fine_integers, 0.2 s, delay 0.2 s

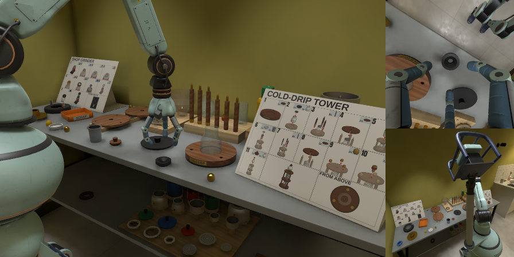R 361 -192 95, 0 0 -100, -1 100 0, 78, tips 0 -47 146, 40 23 146, -41 24 146. Base. Camera -381 -791 473, 79 51 -34, 54 -84 0
36117,-19229,9517,140,-31408,25,7780,0,-4705,14624,4039,2316,14597,-4074,2362,14628,0,0,0

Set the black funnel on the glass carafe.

36082,-19124,6766,15,-31417,44,7834,0,-4724,14625,4042,2264,14592,-4101,2386,14631,4,-1,0
